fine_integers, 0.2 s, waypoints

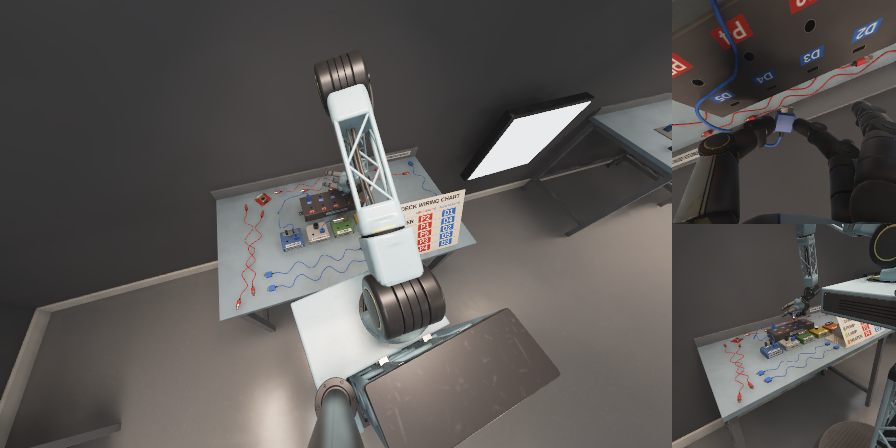R 758 -189 978, 69 -6 -72, 40 86 32, 22, tips 0 -23 176, 30 96 175, 0 22 178, -30 96 176. Camera 4 176 1894, 49 -21 -85, -39 -92 0
75781,-18862,97827,6602,22912,1860,2181,0,-2315,17574,3034,9556,17533,0,2196,17757,-3034,9597,17587

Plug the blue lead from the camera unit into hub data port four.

75729,-18969,99092,8369,22680,2243,721,0,-1429,17278,3034,9424,17581,0,959,17330,-3034,9449,17669
